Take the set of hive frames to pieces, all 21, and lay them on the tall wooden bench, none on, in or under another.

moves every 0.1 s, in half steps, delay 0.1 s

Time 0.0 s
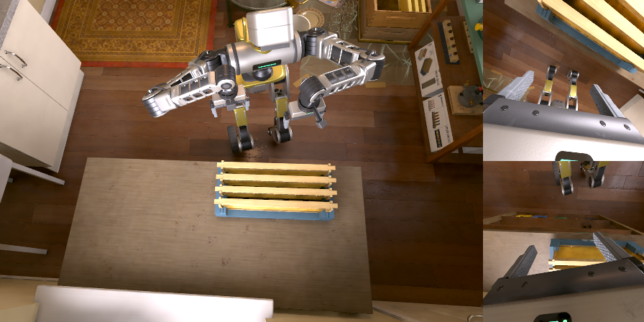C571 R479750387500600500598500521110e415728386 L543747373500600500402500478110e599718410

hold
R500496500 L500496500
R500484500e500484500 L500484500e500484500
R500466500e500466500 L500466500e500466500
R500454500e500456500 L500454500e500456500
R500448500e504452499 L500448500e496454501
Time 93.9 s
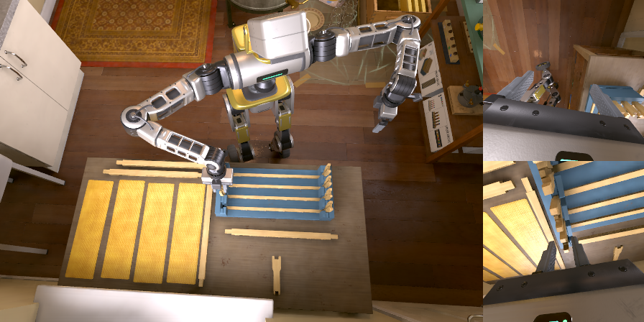C571 R466787319498597474600500495030e402717362 L619764385500600500478500403110e639724452

R500518502
hold
hold
R500500500500500500470
hold
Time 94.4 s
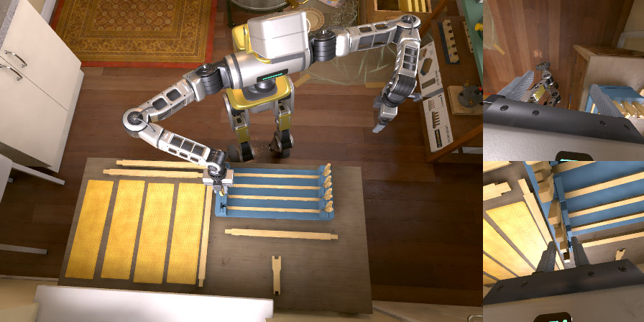C571 R466790319498597474600500495030e403719361 L619764385500600500478500403110e639723452

hold
hold
R498496500
R498476500
R498452500
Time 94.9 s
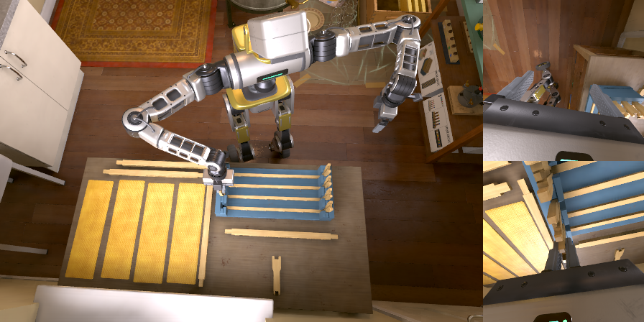C571 R466789319499597474600500495010e403719361 L619764385500600500478500403110e639723452

R500430500
R500416500
R500418500
R500432500
R500460500
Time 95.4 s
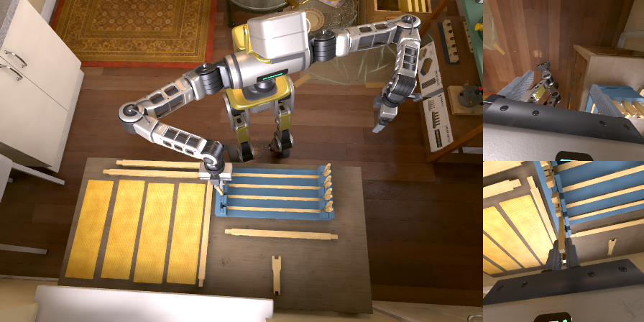C571 R466770319499597474600500495010e401715364 L619764385500600500478500403110e639723452

hold
hold
hold
R511506477495510495500
R519510452487520489500
R522510437485524487500
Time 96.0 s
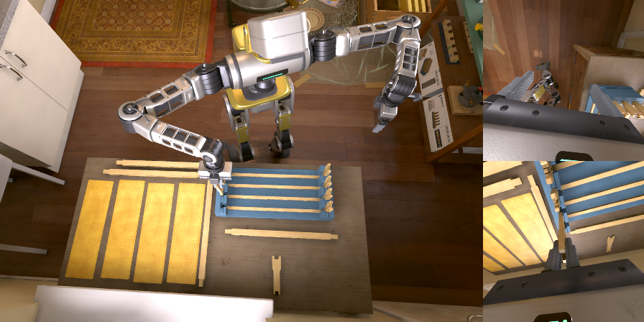C571 R467767317499596473600499492010e402713363 L619764385500600500478500403110e639723452

R523510431482528486500
R524510427482530484500e527494473
R523510425482530484500e528492473
R523512425482528484500
R524512427482528484500
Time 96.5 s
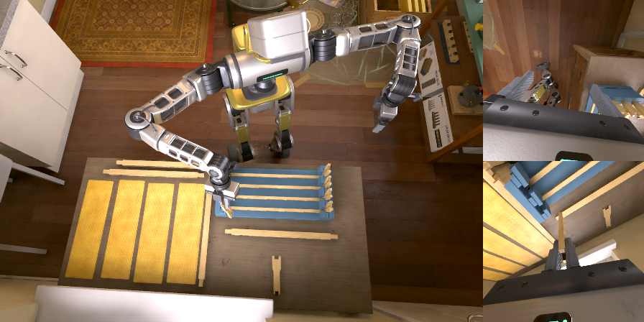C571 R473770298502591458593483467010e409712356 L619764385500600500478500403110e639723452

R524512427482530484500
R522512429482530486500
R521514433482530486500
R520514436482530484500
R517518441482530484500
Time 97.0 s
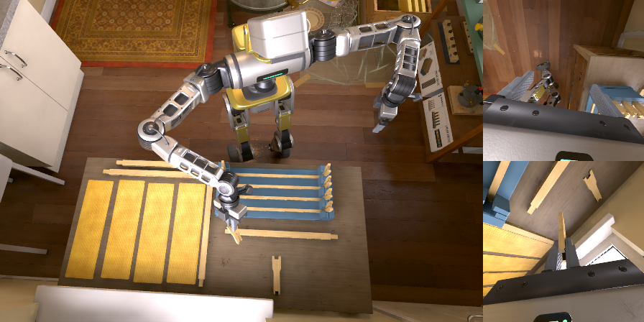C571 R479774279501583444577464448010e419714347 L619764385500600500478500403110e639723452

R516520445482528484500
R514524447482528484500e540518476
R509526453482530486500e540518478
R508532457482530486500
R507536461482530484500
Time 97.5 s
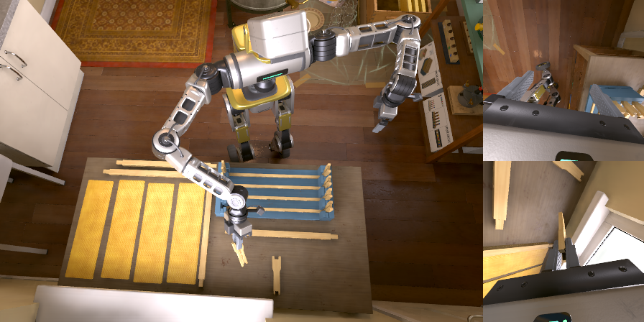C571 R483780264494573431554444437010e430719341 L619764385500600500478500403110e639723452

R508536463482530484500
R506536466482530486500
R507538468482528486500
R507538468482528486500
R507536468482530486500
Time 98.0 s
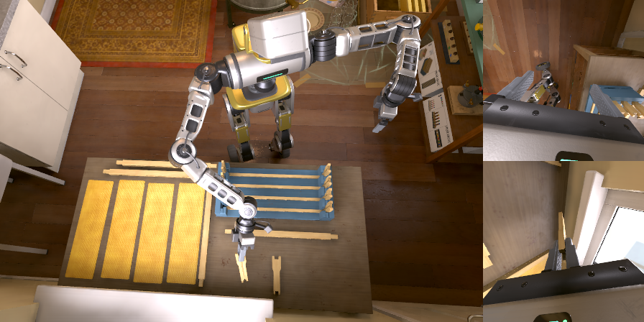C571 R485790253483562423526428436010e441729336 L619764385500600500478500403110e639723452

R509536467484530485500
R507538470484526485500
R505540476485522487500
R503542487492514494500
R501540496498506499500
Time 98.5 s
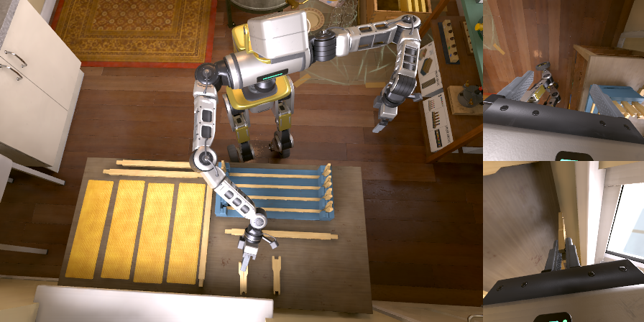C571 R487801245471553421499417444010e457742335 L619764385500600500478500403110e639723452

R500526498
R500512500500500500540
R500504500500500500540
R500502500500498500540
R500500500500498500540
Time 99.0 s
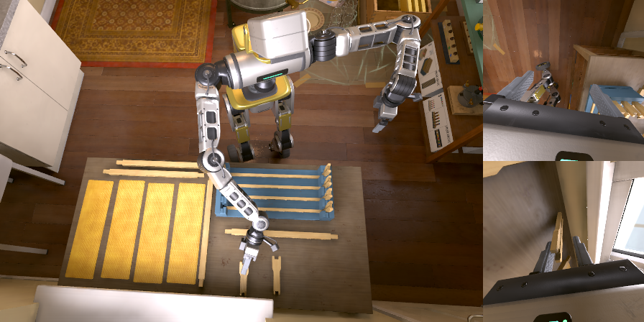C571 R487807244469553421497416446050e461746336 L619764385500600500478500403110e639723452

R500498500500500500540
R500498500500502500523
hold
hold
hold
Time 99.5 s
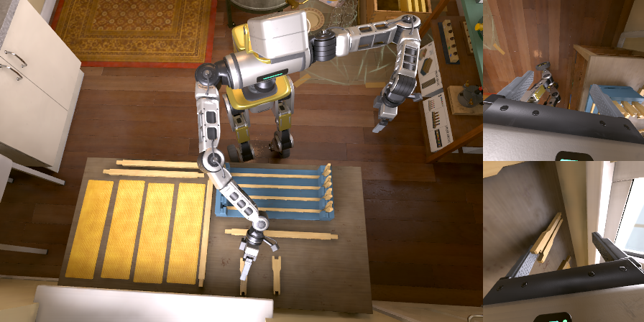C571 R487807244469553421497416446105e461746336 L619764385500600500478500403110e639723452

hold
R501506514
R503510530
R501506537
R501496539
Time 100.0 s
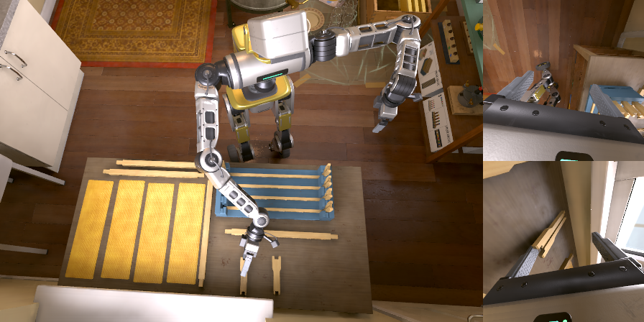C571 R488808249469553421497416445105e459746336 L619764385500600500478500403110e639723452

R500466541500502498500
R498440544503504495500
R489446548507514488500
R482468554510524483500
R480482556512530481500e474478502
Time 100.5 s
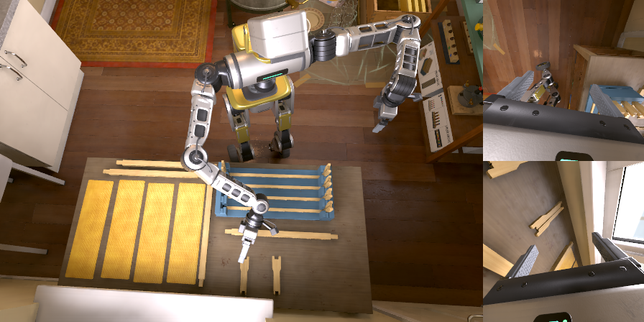C571 R486798261467557425488418444105e448739336 L619764385500600500478500403110e639723452

R481482558511530479460
R481482560511530479460
R483484559513530478460
R485486557513530478465
R485484557513530478500
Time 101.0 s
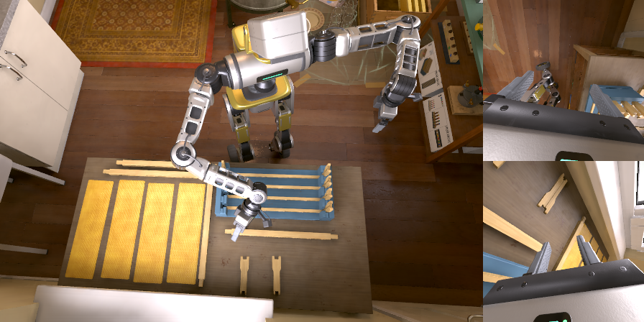C571 R481793278462572442456430443036e439734337 L619764385500600500478500402110e639724452

R483482559513530478500
R483480559511530479500
R483482559511530479500
R483484558513528478500
R483484558513528478500
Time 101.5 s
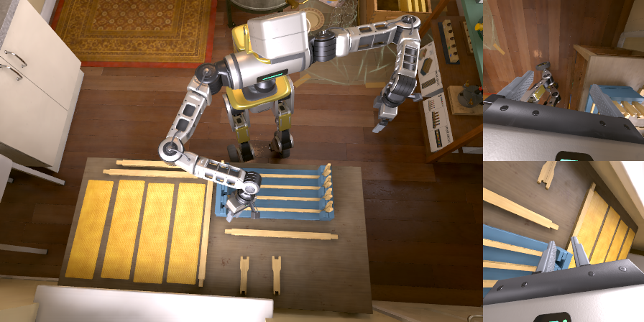C571 R477788294465585460429448452030e430733340 L619764385500600500478500403110e639724452

R483484558513530478500
R483482559513530478500
R485482559513528478500
R485482559511528479500
R486482561511530479500
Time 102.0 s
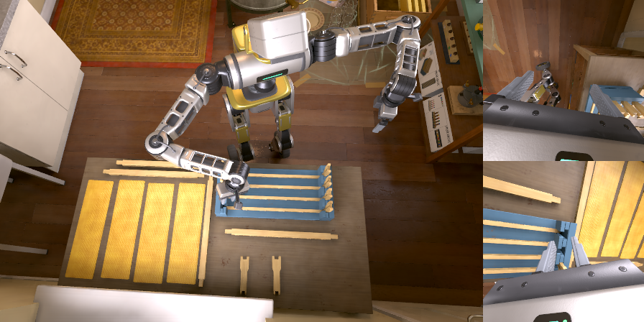C571 R472783310475595479410470469030e419732346 L619764385500600500478500403110e639724452

R486480561513530478500
R485478559513528478500e459488534
R487478557513528478500e459484536
R488480552512528481500
R490484545510524483500
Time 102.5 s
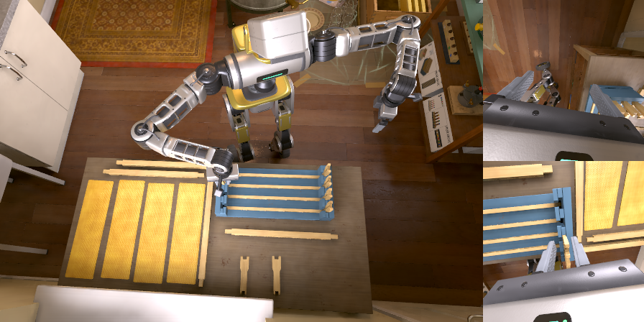C571 R468777326492600495401492494030e407730355 L619764385500600500478500403110e639724452

R493486539509518486500
R497492521506510492500
hold
hold
R500500500500500500500
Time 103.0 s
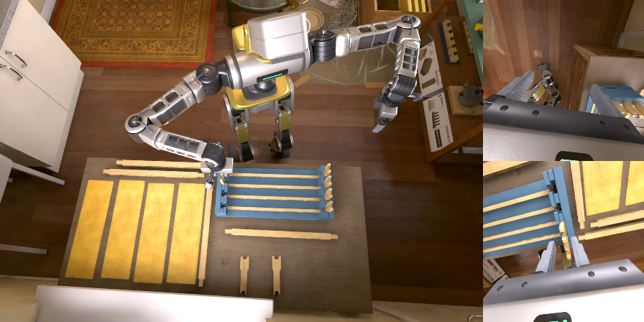C571 R467775333500600500400500505030e402729362 L619764385500600500478500402110e639724452

R498506500
R500532498
R500556498
R500562498
R500554498
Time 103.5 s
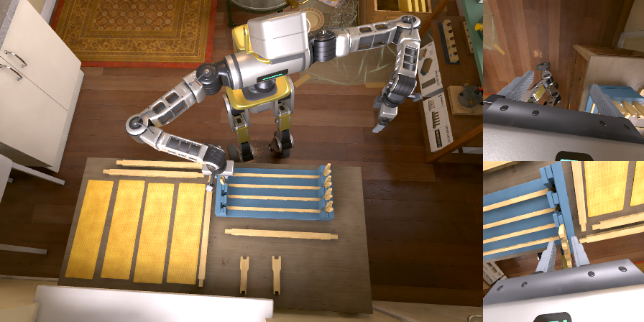C571 R467783333500600501400500505030e401731362 L619764385500600500478500403110e639724452

R500536500
R500518500
R500508500
hold
hold
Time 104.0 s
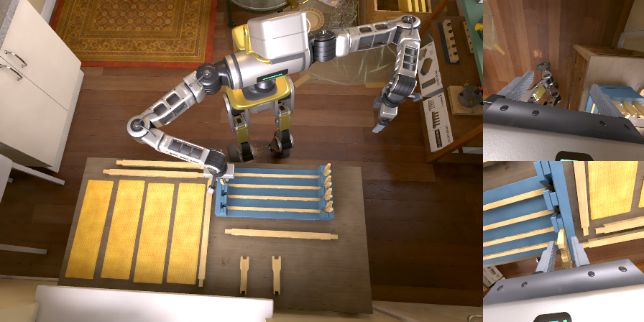C571 R467790332500600500400500505030e401733362 L619764385500600500478500403110e639724452

R500500500500500500470
hold
hold
hold
R500496500
R500476502
